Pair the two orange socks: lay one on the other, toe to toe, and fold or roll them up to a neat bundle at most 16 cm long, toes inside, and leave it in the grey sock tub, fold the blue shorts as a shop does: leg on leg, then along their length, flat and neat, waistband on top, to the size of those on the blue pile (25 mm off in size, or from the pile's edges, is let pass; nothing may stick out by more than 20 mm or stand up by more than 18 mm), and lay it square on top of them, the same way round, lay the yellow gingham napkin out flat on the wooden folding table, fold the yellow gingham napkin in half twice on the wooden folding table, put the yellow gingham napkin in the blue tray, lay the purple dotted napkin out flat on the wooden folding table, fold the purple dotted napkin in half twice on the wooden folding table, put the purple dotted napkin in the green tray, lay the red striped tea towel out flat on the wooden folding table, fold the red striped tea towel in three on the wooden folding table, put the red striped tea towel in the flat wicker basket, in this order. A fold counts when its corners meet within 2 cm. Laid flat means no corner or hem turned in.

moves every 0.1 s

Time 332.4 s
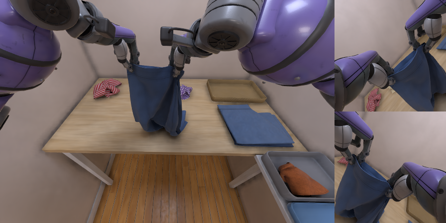C545 R508544337484595525484473595001t515539623i524554625m506555624r490543556e589529292 L475541338501597523467522408000t516460624i525447626m508448624r490457556e405542284 E500546

R531495510503494501500e530506479 L529495504503495501500
R525495509503495501500 L524495503503496501500
R518498506 L517498502502497501500
R509497503501499500500 L508497501501498500500
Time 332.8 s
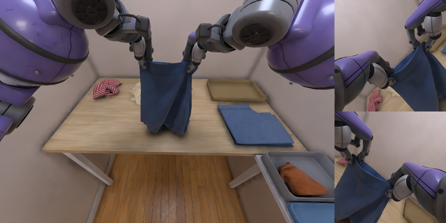C545 R517542340481595527479470593001t516539623i524555625m506555624r490543556e599531284 L484539339499596527472525408000t516460624i525447626m508448624r490457556e414540291 E500546

R502500501
hold
R500500500
hold
hold
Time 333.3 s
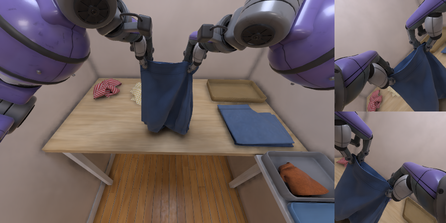C545 R518543340481594527479469593001t516539623i524555625m506555624r490543556e600531284 L484539339499596527472525407000t516460624i525447626m508448624r490457556e415540292 E500546

hold
B499500500
B493498500
B481495500
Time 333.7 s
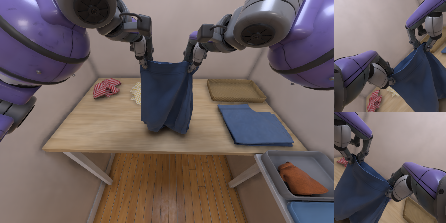C546 R518543340481595527479470593001t516539623i524555625m506555624r490543556e600531284 L484539339499596526472525407000t516460624i525447626m508448624r490457556e415539291 E500546

B467492500
B455489500
L501497495 B447486500
B441484501
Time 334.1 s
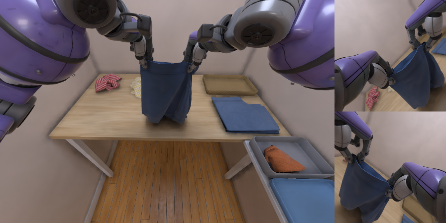C545 R518543340481595527479469593001t516539623i524555625m506555624r490543556e600531287 L484539339499596527472525407000t516460624i525447626m508448624r490457556e414540295 E500546

B441485501
B443486500
B449487500
B457489500
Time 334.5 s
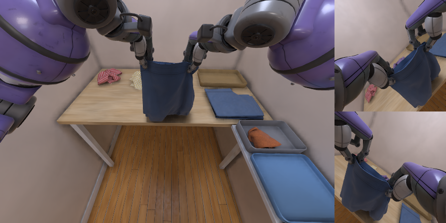C545 R518542340481594527479469593001t516539623i524555625m506555624r490543556e600531287 L484539339499596527472526408000t516460624i525447626m508448624r490457556e415540295 E500546

B470492500
B484496500
hold
hold
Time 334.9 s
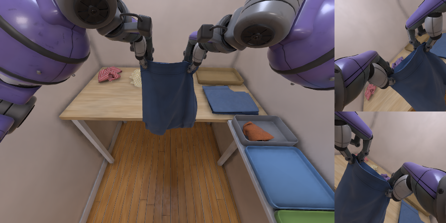C545 R518542340481594527479469593001t516539623i524555625m506555624r490543556e600531284 L484539339499596527472526407000t516460624i525447626m508448624r490457556e415540292 E500546

hold
hold
hold
hold
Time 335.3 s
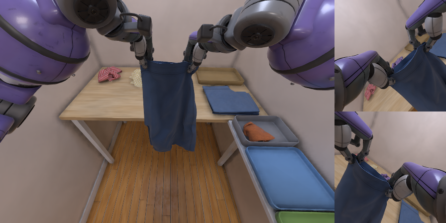C545 R518543340481594527479469593001t516539623i524555625m506555624r490543556e600531284 L484539339499596527472525407000t516460624i525447626m508448624r490457556e415540292 E500546

hold
hold
hold
hold
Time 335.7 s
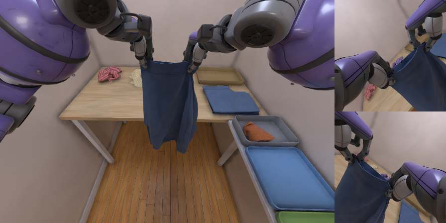C545 R518543340481594527479469593001t516539623i524555625m506555624r490543556e600531284 L484539339499596527472525407000t516460624i525447626m508448624r490457556e415540292 E500546

R500500500
hold
hold
hold
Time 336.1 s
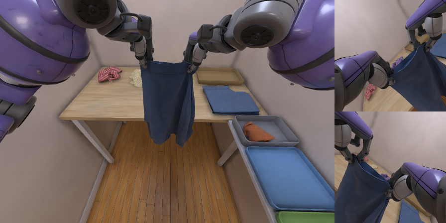C545 R518543340481594527479469593001t516539623i524555625m506555624r490543556e600531284 L484539339499596527472525407000t516460624i525447626m508448624r490457556e415540292 E500546

hold
hold
hold
hold
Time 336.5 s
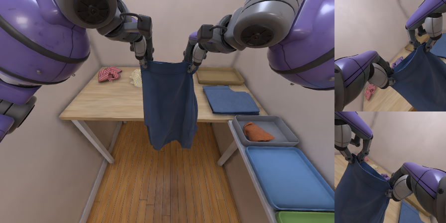C545 R518543340481594527479469593001t516539623i524555625m506555624r490543556e600531284 L484539339499596527472525407000t516460624i525447626m508448624r490457556e415540292 E500546

hold
hold
hold
hold
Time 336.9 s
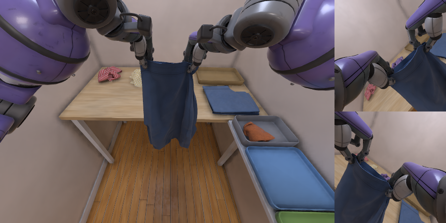C545 R518543340481594527479469593001t516539623i524555625m506555624r490543556e600531284 L484539339499596527472525407000t516460624i525447626m508448624r490457556e415540292 E500546

hold
hold
hold
hold
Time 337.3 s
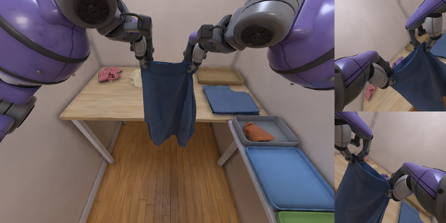C545 R518543340481594527479469593001t516539623i524555625m506555624r490543556e600531284 L484539339499596527472525407000t516460624i525447626m508448624r490457556e415540292 E500546

hold
hold
hold
hold
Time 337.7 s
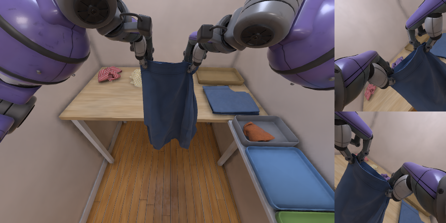C545 R518543340481594527479469593001t516539623i524555625m506555624r490543556e600531284 L484539339499596527472525407000t516460624i525447626m508448624r490457556e415540292 E500546

hold
hold
hold
hold
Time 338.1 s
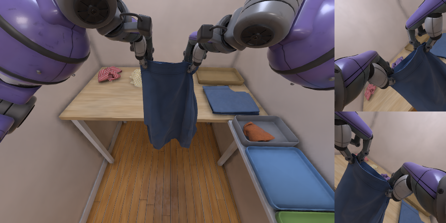C545 R518543340481594527479469593001t516539623i524555625m506555624r490543556e600531284 L484539339499596527472525407000t516460624i525447626m508448624r490457556e415540292 E500546

hold
hold
hold
hold
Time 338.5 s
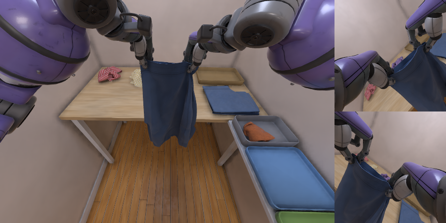C545 R518543340481594527479469593001t516539623i524555625m506555624r490543556e600531284 L484539339499596527472525407000t516460624i525447626m508448624r490457556e415540292 E500546

R500507500499500500500 L500507501499500500500
R500516501 L500516502
R500526503498500500500 L500526504498500500500
R500533504497500500500 L500534504497501500500
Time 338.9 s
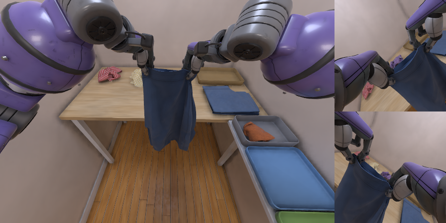C545 R517551341481595525479472593001t516539623i524554625m506555624r490543556e600535283 L484547340499597524472523407000t516460624i525447626m508448624r490457556e414543291 E500546

R500536504497501500500 L499537505497500500500
R500536504497501500500 L499537505497500500500
R500537504497500500500e501514496 L500537505497501500500
R500537504497500500500e501513496 L500537505497501500500
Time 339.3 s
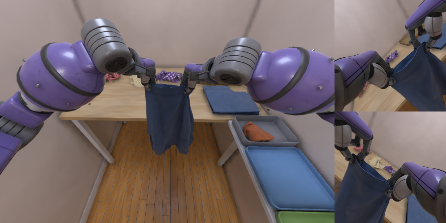C545 R517567343482596520479476595001t516539624i524554625m506555624r490543556e601542282 L484563342499598520471519406000t516460624i525447626m508448624r490457556e413552287 E500546

R501535504497500500500 L500535504497500500500
R500536504497500500500 L500537504497500500500
R500536504497501501500 L499536505497500500500
R500535504497501501500 L499536506497500500500e498512493
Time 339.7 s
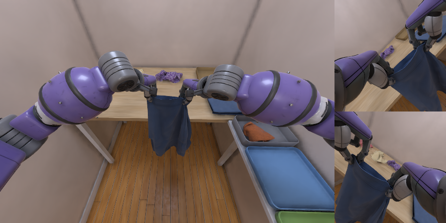C545 R517583345481597516480481596001t515539624i524554625m506555624r490543556e600549281 L484579344499599515471514405000t516460624i525447626m508448624r490457556e412559284 E500546

R500536504497500500500 L500536506497500500500e499511494
R500535504498500500500 L500535505497501500500
R501536504497501500500 L500536504497501500500
R501536504497501500500e495512499 L499536505498500500500
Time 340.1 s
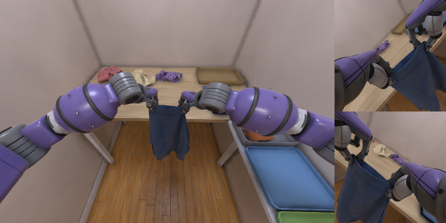C545 R518598346481598511481485597001t515538624i524554625m506555624r490543556e598556280 L483595346499599511470510405000t516460624i525447626m508448624r490457556e412564281 E500546

R500536504497500500500e495511499 L499537505498500500500
R500535505497500500500e494512500 L499536506497501500500
R500529510497501500500e490510503 L500530512497501499500
R500520516498502499500e487506507 L500522519497501499500
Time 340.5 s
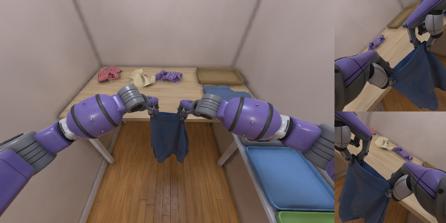C545 R518612350482598507482489598001t515538624i524554625m506555624r490543556e595560280 L483609351499600506469506405000t516460624i525447626m508448624r490457556e414569279 E500546

R499511524498502498500 L500514528498502498500
R499504530498503497500 L499508534498503497500
R499500534498503497500 L499504537498503497500
R500500533498503497500 L500504535498503497500
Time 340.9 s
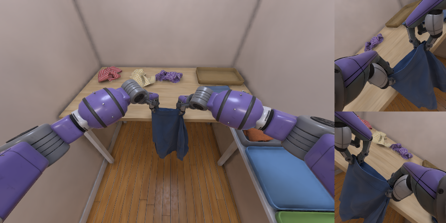C545 R517615362486599504485494599001t515538624i524554625m506555624r490543556e587560286 L483613364503600502465503406000t516460624i525447626m508448624r490457556e421568284 E500546

R500500527498503498500 L500503529499502497500
R500500519499502498500 L500502522499501498500
R500500510 L500501511
L500499504
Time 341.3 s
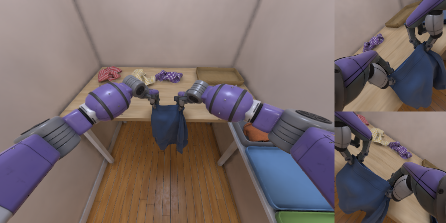C545 R517615369488599503487496599001t515538624i524554625m506555624r490543556e580559290 L483614372505600500464502407000t516460624i525447626m508448624r490457556e428566288 E500546

hold
hold
hold
hold
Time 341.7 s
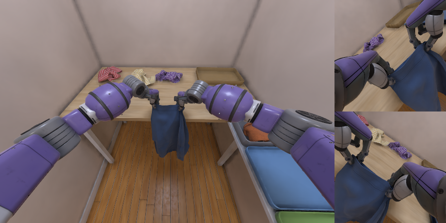C545 R517615369488599503487495599001t515538624i524554625m506555624r490543556e580559290 L483614372505600501464502407000t516460624i525447626m508448624r490457556e428566288 E500546

R500499501 L500500500
L500501501
hold
hold
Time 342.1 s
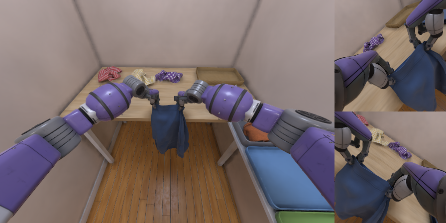C545 R517615369488599503487495599001t515538624i524554625m506555624r490543556e579559290 L483614372505600500464502407000t516460624i525447626m508448624r490457556e428566289 E500546

hold
hold
B501500500
B507500500
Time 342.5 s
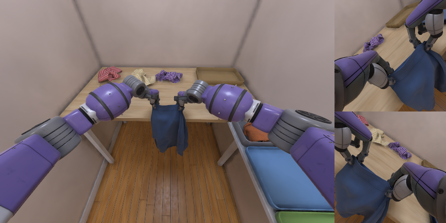C545 R517615370488599503487495599001t515538624i524554625m506555624r490543556e579559290 L483614372505600501464503407000t516460624i525447626m508448624r490457556e428566289 E500546

B519501500
L500501502 B534502500
R500503504499500500500 B547503500
B555503500
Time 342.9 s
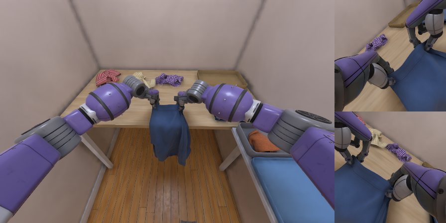C545 R517615370488599503487495599001t515538624i524554625m506555624r490543556e580559288 L483614373505600501464503407000t516460624i525447626m508448624r490457556e428566286 E500546

B560503500
B558502500
B554502500
B546502500
